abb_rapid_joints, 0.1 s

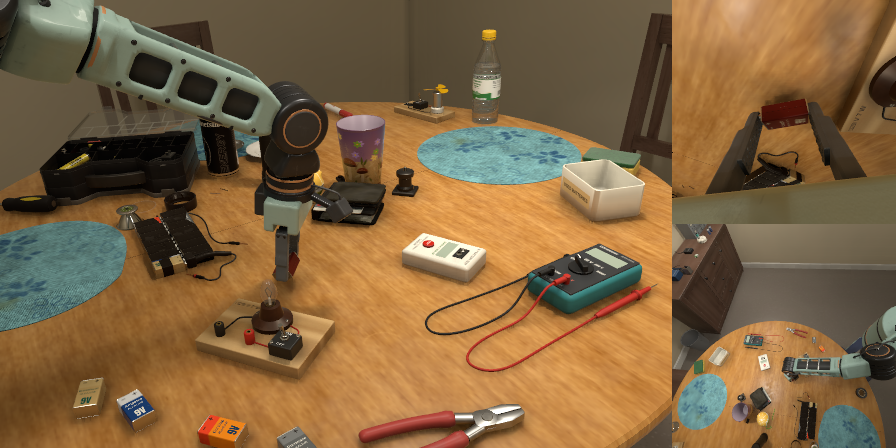R joints 3 83 -46 56 -117 -65 35, 696 -239 782, 4 14 -99, -100 -7 -5, 47. Torso joints 188. Camera -15 -540 1244, 85 26 -46, 27 -96 -6
MoveAbsJ [3.0,82.7,-46.1,56.1,-116.6,-64.7,35.4], vmax, fine, tool0;
g_MoveTo 47.4;
Set_torso [187.7];

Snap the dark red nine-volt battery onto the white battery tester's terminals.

MoveAbsJ [-2.2,83.0,-51.1,59.9,-118.6,-56.1,36.2], vmax, fine, tool0;
g_MoveTo 37.7;
